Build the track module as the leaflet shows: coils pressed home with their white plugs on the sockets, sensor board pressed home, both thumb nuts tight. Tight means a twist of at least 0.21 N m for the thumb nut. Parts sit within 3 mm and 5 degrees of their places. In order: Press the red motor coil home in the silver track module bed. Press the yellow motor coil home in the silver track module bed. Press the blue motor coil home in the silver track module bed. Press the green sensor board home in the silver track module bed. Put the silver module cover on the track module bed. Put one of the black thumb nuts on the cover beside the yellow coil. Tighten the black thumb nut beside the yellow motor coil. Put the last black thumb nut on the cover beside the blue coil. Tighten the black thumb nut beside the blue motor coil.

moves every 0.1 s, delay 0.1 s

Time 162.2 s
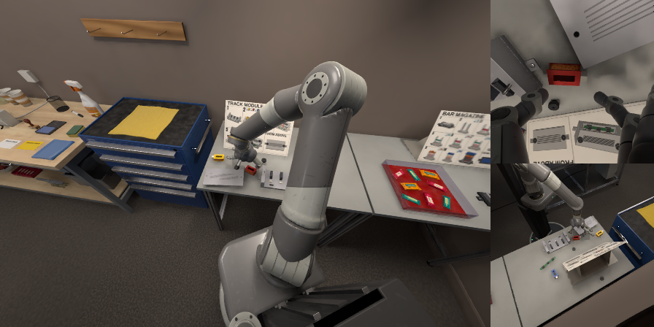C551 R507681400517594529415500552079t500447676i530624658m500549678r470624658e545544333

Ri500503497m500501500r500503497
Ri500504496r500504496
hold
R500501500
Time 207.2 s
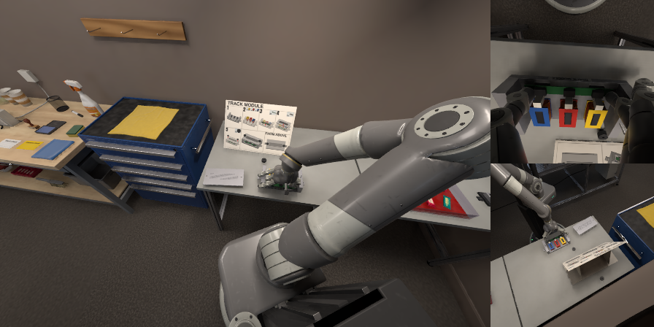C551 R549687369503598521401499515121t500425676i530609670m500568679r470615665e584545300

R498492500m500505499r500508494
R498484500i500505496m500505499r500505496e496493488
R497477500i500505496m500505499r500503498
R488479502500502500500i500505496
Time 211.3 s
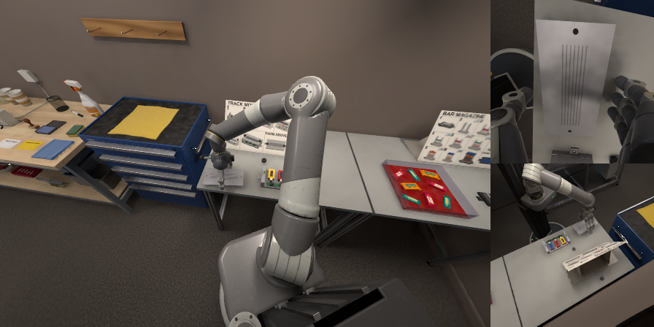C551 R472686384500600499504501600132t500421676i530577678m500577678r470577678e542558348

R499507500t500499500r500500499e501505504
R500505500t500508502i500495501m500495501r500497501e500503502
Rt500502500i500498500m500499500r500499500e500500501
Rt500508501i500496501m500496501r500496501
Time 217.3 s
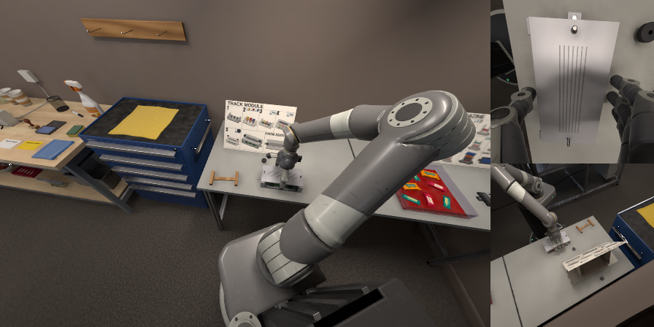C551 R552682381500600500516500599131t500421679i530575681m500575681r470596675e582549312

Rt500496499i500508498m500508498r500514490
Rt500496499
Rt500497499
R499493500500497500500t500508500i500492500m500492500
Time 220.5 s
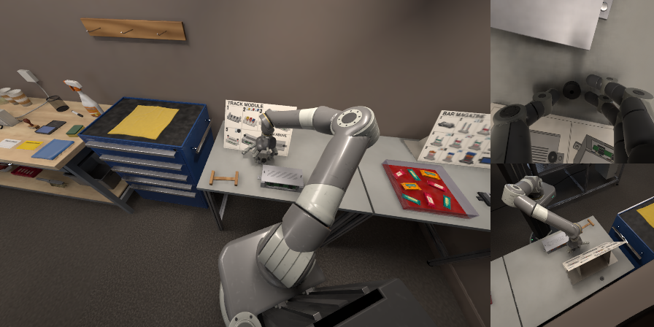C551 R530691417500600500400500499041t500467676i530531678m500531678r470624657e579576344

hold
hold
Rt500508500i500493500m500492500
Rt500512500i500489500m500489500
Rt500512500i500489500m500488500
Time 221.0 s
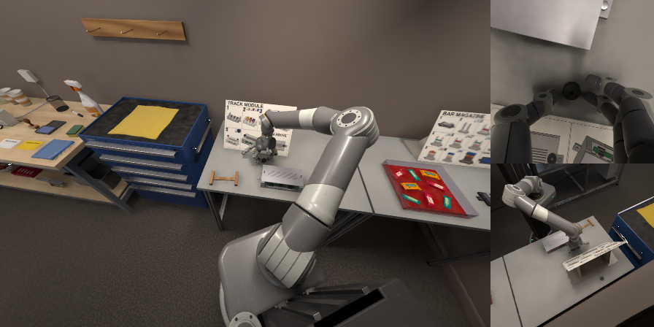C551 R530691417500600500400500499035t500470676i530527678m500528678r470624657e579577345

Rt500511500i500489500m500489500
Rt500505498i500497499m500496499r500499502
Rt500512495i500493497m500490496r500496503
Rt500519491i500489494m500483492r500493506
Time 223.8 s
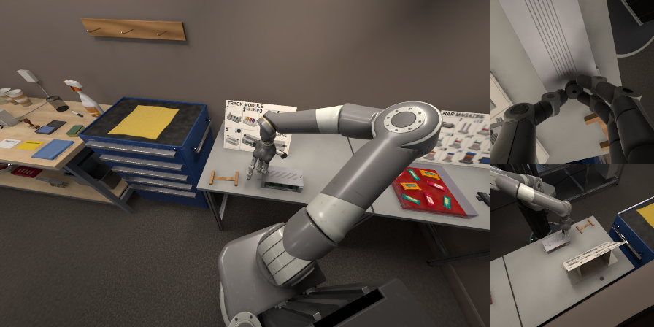C551 R525672385498600500447499416014t500481675i530515676m500518677r470595677e588559321

R503499503499500509500t500512495i500493497m500488495
R501502501t500511496m500489496
R499504500
R499504500i500494498
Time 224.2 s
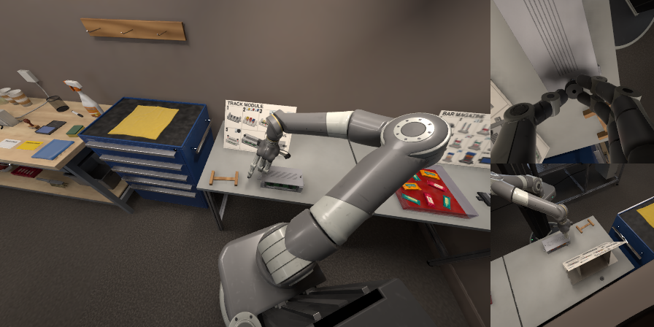C551 R526672386488599498447492416014t500481675i530514676m500518677r470595677e594564319

R500503500
R500504500
R500505500
R500506500
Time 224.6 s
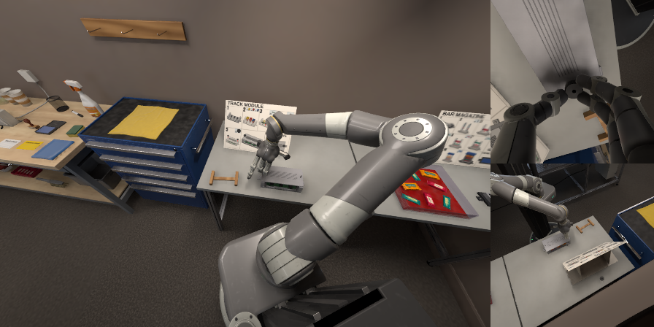C551 R526674386488599498447492416014t500481675i530514676m500518677r470595677e594565319

R500505500
R500504499501502500500
R501502499500510500500
R502502500500519500500t500514494i500494498m500486494
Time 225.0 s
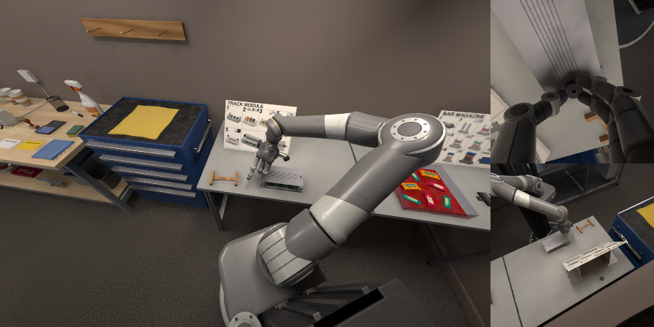C551 R526676386488599499444493417015t500480675i530514676m500519678r470595677e594566320

R503502501500530498500t500516493i500493497m500484493e496493497
R503502501499538496500t500518492i500491497m500482493
R503502501498543496500m500481492
R504502500497545496500
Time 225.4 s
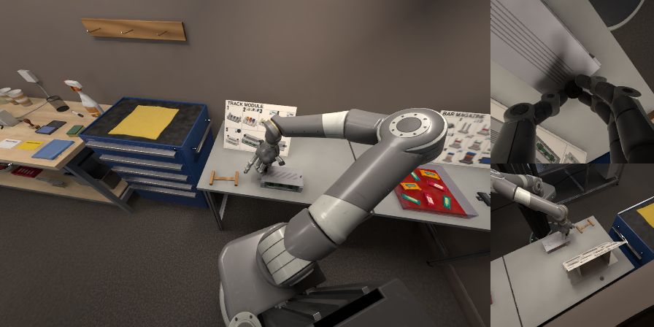C551 R527676387493600503412495453016t500481675i530513675m500520678r470595677e592562319

R504502499497547496500
R504502499497549496500e473479504
R504502498497551498500e472479502
R504501496498552499500e471478498
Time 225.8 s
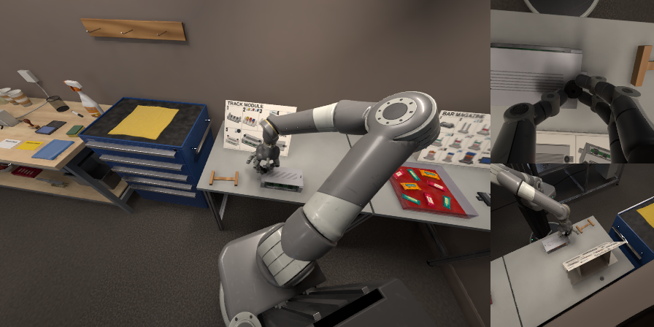C551 R529676387499600501403499524016t500480675i530513675m500519677r470595677e582554321

R504501495499552500500e475481495
R503501494500552500500e481486495
R502501494500552500500e483488496
R500501494499552500500e483489498
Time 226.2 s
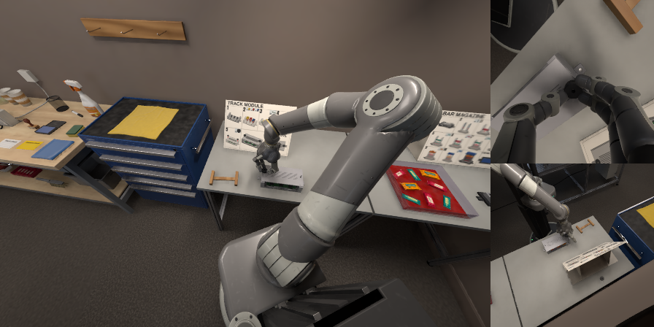C551 R530676386500600501449499586016t500480675i530513676m500519677r470595677e572546319

R499501493499552500500e482489498
R498501494500551500500e481490498
R497502494500551500500e481491498
R495502495499552500500e481492499
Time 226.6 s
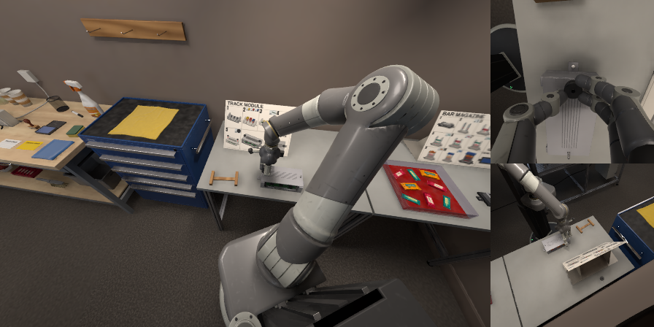C551 R530676384500600501525499597016t500480675i530513676m500519677r470595677e564541318

R495501496499553500500e481493500
R494501497500554500500e481493500
R493501498500554500500e481494501
R493501500500554500500e482495502
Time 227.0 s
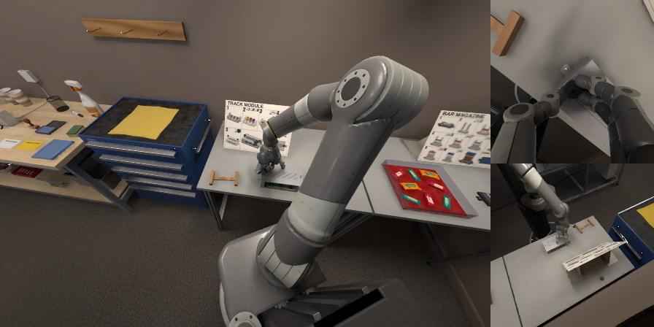C551 R529676382500600501588500547016t500480675i530513676m500519677r470595677e555537317

R493501501500554501500
R493501502500554501500
R494501504500554500500
R495501505500554500500e486500503
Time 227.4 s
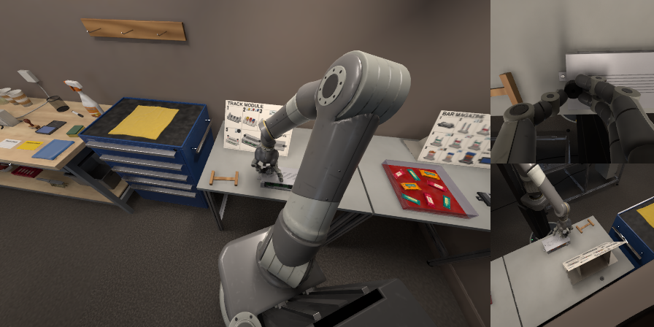C551 R527676382500600500594500467016t500480675i530513676m500519677r470595677e547535317

R496501506500554500500e489500503
R497501506500547500500
R498501505501536500500
R499501504501530501500
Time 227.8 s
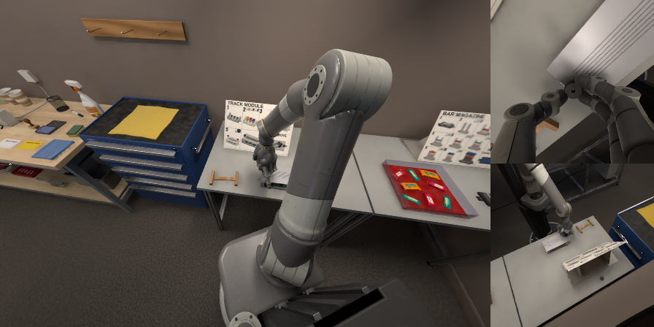C551 R525676383501600500547499411016t500480675i530513676m500520677r470595677e541535318

R500501504500528501500
R500501503500518500500
R500501502501507500500e493499501
R500501501
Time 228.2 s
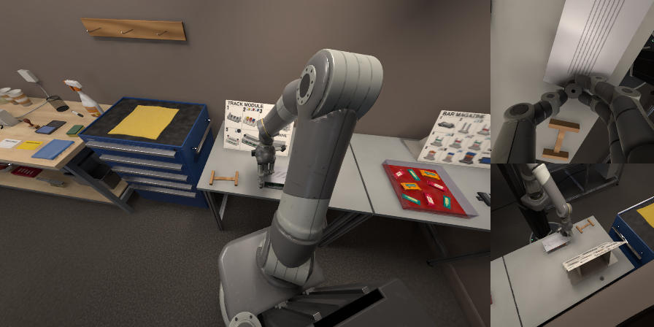C551 R525676384500600500515500401016t500480675i530513676m500519677r470595677e538534319

hold
Rt500516493i500493497m500484494
R501501499500498500500t500507498i500497499m500493498
R502501498500496500500t500499500i500501500m500501500
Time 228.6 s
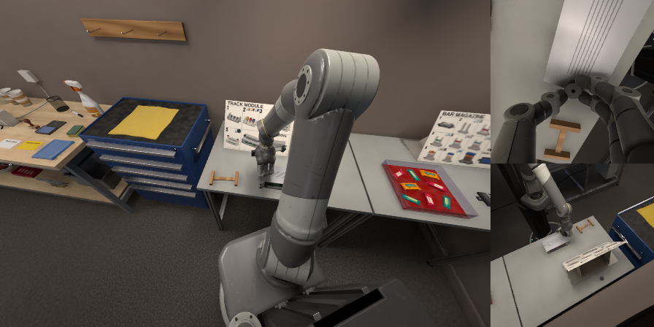C551 R525676384500600500515500401016t500480675i530513676m500520677r470595677e537534319

R502501498500495500500t500498500i500502500m500502500e497500498
R502501498500492500500t500498499i500503500m500503500e496500499
R502501497500477500500t500497499i500504500m500503500
R503501496500459500500t500494500i500511501m500507500r500512493
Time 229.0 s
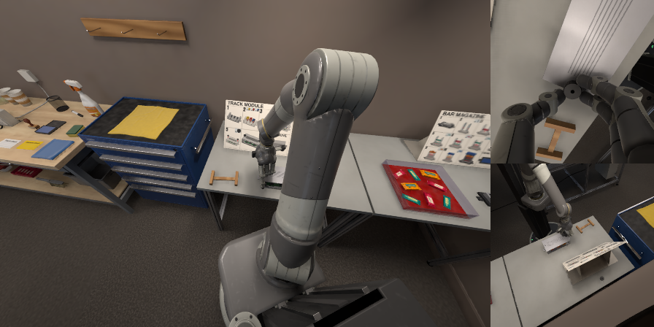C551 R526676383500600500528500404023t500476675i530516676m500522677r470595677e536534318

R503501496500450500500t500494501i500510502m500505501r500517491
R503500497500448500500t500494501m500503501r500519489
R504499498500447500500t500498500i500504501r500515490e516502499
R505500499500447500500r500508494e518502499
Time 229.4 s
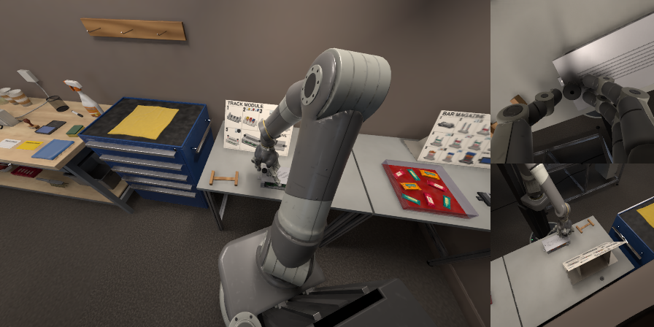C551 R527676382500600500586500450035t500470676i530526678m500528678r470614666e540534317

R505500500500448500500r500505496e516503500
R504501500500448500500r500505496e515504501
R504500501500448500500r500505495e516504501
R504500502500448500500e517505502
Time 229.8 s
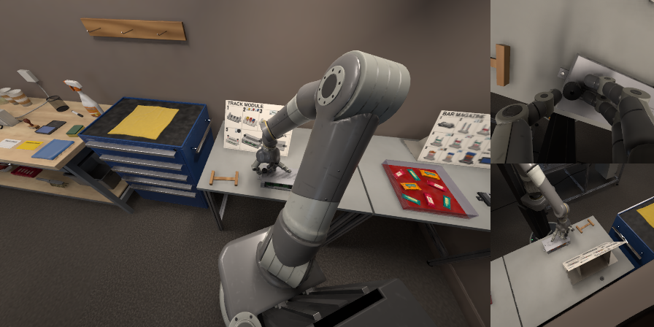C551 R529677382500600500596500528034t500470676i530527678m500528678r470621660e547535317

R503500504500448500500r500505496e517506503
R503500504499448500500e517507503
R502500504499448500500e518508503
R501500504500448500500r500503497e518508502
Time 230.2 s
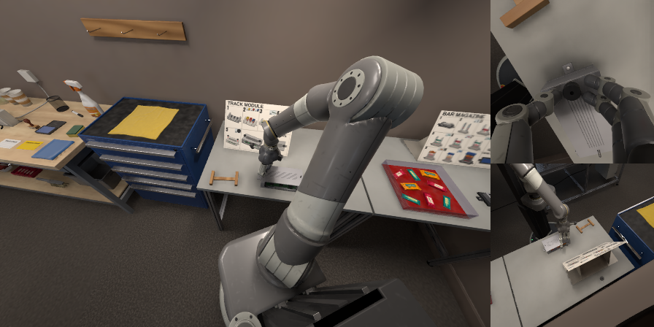C551 R530677384500600500546500589034t500470676i530527678m500528678r470623658e555537318

R500500504500448500500e518508503
R499500504500448500500e517509504
R498500504500448500500e517510504
R497500503500448500500e517510504
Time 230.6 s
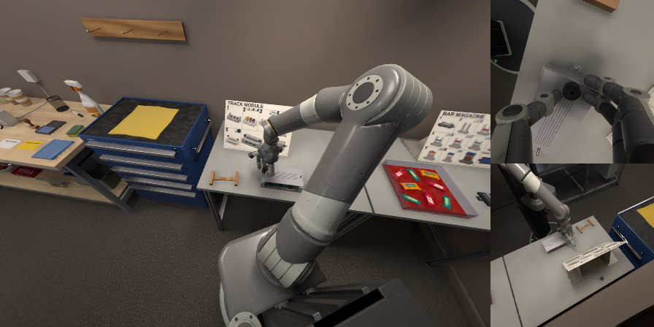C551 R530676385500600500467500594034t500470676i530527678m500528678r470622659e563541319

R497500503500448500500
R497500503500448500500
R496500502500448500500
R496500501500448500500e515512503
